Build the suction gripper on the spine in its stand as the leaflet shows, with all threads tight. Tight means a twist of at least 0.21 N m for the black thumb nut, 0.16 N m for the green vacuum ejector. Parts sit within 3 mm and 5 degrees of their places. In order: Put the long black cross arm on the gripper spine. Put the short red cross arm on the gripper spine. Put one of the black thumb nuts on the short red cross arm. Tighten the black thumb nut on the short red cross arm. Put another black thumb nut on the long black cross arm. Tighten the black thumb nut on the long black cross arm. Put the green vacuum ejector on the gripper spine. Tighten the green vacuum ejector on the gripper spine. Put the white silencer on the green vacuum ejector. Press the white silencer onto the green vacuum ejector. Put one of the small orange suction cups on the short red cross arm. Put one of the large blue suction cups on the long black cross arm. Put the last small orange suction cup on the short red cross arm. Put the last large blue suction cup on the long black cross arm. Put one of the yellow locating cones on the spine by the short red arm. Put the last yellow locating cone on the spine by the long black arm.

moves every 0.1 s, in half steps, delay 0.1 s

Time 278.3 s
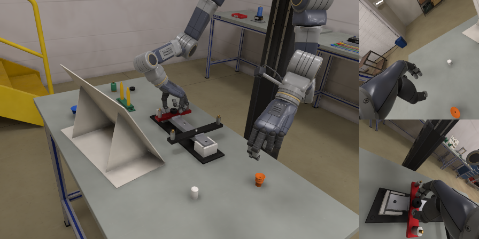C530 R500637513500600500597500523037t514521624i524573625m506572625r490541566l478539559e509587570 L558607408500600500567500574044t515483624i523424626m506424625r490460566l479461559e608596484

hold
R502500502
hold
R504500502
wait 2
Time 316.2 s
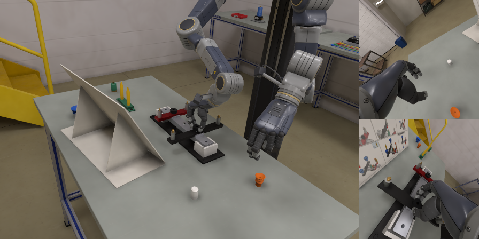C530 R521636481501600501436500577024t516524624i525564625m506564625r490543556l478542551e512563528 L558607408500600500567500574044t515483624i523424626m506424625r490460566l479461559e608596484

R500498502498440502500t499496500i500503500m500504500
R500498500498414502500t499495500i500508500m500508500r500498503l500500502e459490521
R500500502500396500500t499498500i499507500m500506500r500498506l500499504
R498498502500388500500r500498506l501498506e435474534
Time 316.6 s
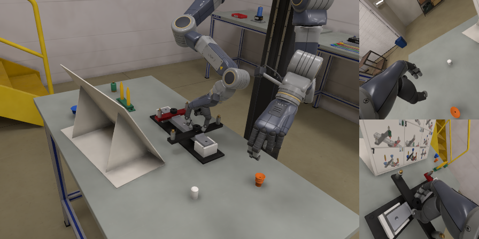C530 R521636481500600500404500527036t515520624i525571625m507572625r490541559l478541553e504561532 L558608408500600500567500574044t515483624i523424626m506424625r490460566l479461559e608595484

R500498502500388500500t500501500r500500502l500499503e431460534
R500498502500388500500r500500502l500500502
R500498502500388500500r500500502l500500502e431442542
R500498504500388500500e435430540
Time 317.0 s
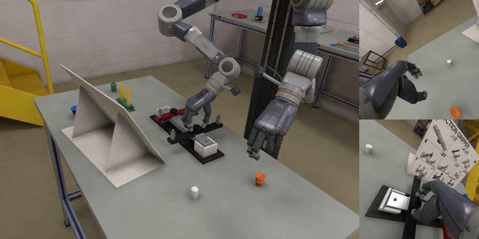C530 R521636481500600500416500445037t515521624i524573625m506572625r490540563l478540557e489551540 L558607408500600500567500574044t515483624i523424626m506424625r490460566l479461559e608596484

R502498504498388500500r500500502e443424538
R502500504500388498500r500500502e449436549
R500500502500388498500l501499501
R500498500498388498500r500500501
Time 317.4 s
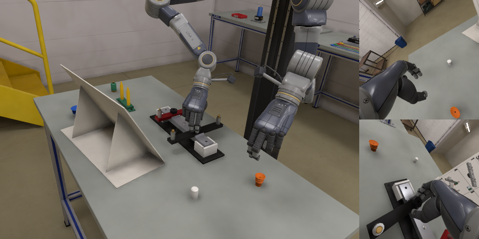C530 R522636482499600501486501401037t515521624i524573625m506572625r490540565l478540559e479537548 L558607408500600500567500574044t515483624i523424626m506424625r490460566l479461559e608596484

R498496498498388498500
R498496496498388498500
R500496494498388498500e529460447 Le500498498
R502494494498386498500e525502461 Le502498498
